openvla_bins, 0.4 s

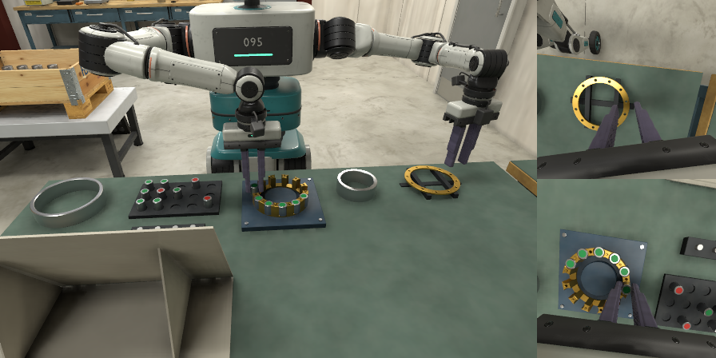R -35 18 861, 2 84 55, -100 4 -4, 21. L 514 -52 936, 1 84 55, 95 -18 25, 34. Base. Camera 1405, -2 -84 -55

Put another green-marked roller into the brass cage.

128 136 133 128 128 128 0 128 128 128 128 128 128 68 128 128 128
